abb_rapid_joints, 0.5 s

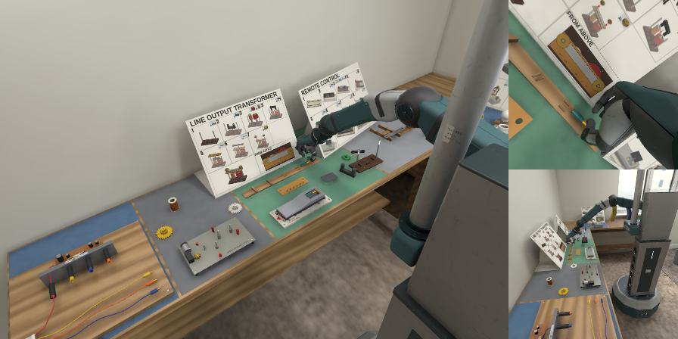R joints -88 70 58 14 -12, 85 747 28, 13 1 -99, -13 99 -1, 6, tips 18 32 106, 18 63 107, 6 44 74. Torso joints 646. Base. Camera -584 -60 785, 37 70 -61, 86 -51 -6
MoveAbsJ [-87.5,70.4,57.9,14.3,-12.2], vmax, fine, tool0;
g_MoveTo 6.3;
Set_thumb [17.7,31.8,106.0];
Set_index [17.8,62.7,107.5];
Set_middle [6.5,43.5,73.8];
Set_torso [646.4];
Set_base [0.0,0.0,0.0];

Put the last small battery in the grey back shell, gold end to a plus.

MoveAbsJ [-87.4,71.4,57.6,13.5,-12.3], vmax, fine, tool0;
g_MoveTo 6.4;
Set_thumb [17.8,32.2,106.3];
Set_index [17.4,62.7,107.4];
Set_middle [6.5,43.4,73.6];
Set_base [0.1,0.0,0.0];
